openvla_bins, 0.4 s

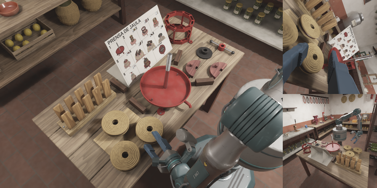R 57 173 898, -42 -55 73, 51 -80 -31, 53. Base. Camera 1029, -1 -55 -83

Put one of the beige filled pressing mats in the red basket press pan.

139 141 143 162 138 86 141 128 128 128
